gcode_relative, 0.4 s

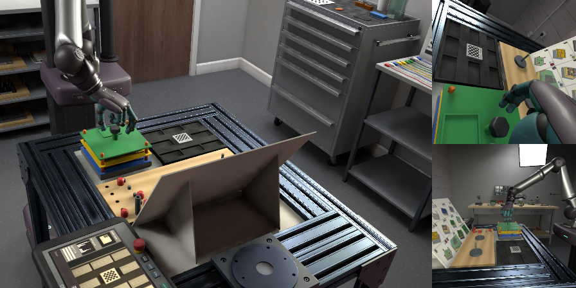R 520 -39 961, 1 0 -100, 50 87 0, 55, tips 15 12 124, 24 82 125, 6 81 125, -10 40 66, -22 39 60. Base. Camera 1597 -444 1643, -69 49 -53, 53 84 9

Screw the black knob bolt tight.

G91 G1 X-1.1 Y-1.3 Z0.2 A-0.2 B-0.2 C33.3 S54.8
